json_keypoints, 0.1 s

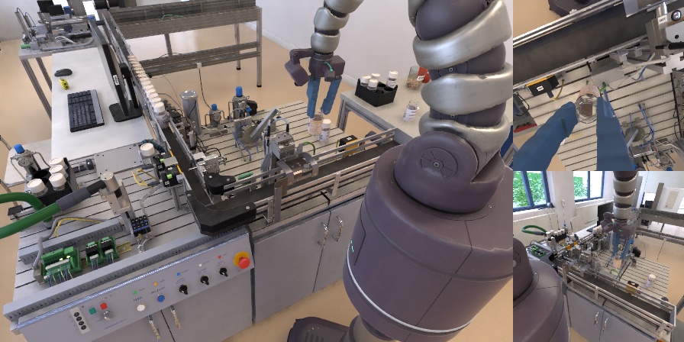R 327 -439 1085, 4 -4 -100, 83 56 1, 37. Camera 219 498 1604, 24 -73 -64, -95 -31 -1
{"arm": {"points": [321.8, -434.2, 1204.3, 303.7, -454.8, 1084.1, 350.4, -422.9, 1084.9]}}

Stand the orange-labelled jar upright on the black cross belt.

{"arm": {"points": [268.5, -441.6, 1204.8, 264.5, -449.7, 1084.7, 281.3, -438.8, 1085.1]}}
